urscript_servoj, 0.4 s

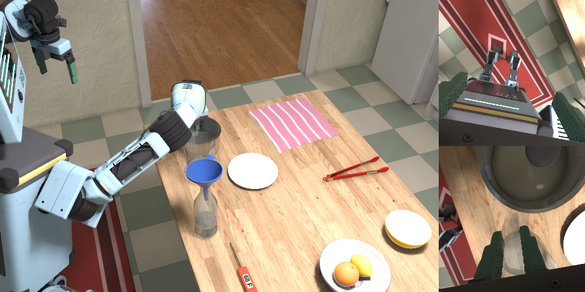R joints -42 146 43 72 -54 72 155, 588 -322 1082, 5 4 -100, 72 -69 0, 22. L joints 158 3 -80 68 -42 115 -98, 298 -25 1428, 0 0 -100, 0 -100 0, 110. Torso joints 480. Camera -526 -961 2188, 67 31 -68, 43 -90 1
servoj([-0.7380, 2.5469, 0.7573, 1.2495, -0.9487, 1.2498, 2.7138]) # right
rq_move(204) # right
servoj([2.7491, 0.0467, -1.3976, 1.1886, -0.7370, 2.0095, -1.7191]) # left
rq_move(0) # left
set_torso([0.480])

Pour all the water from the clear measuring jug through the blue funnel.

servoj([-0.5675, 2.5097, 0.8051, 1.3230, -0.9334, 1.4159, 2.6970]) # right
rq_move(255) # right
servoj([2.7512, 0.0475, -1.3963, 1.1902, -0.7359, 2.0096, -1.7173]) # left
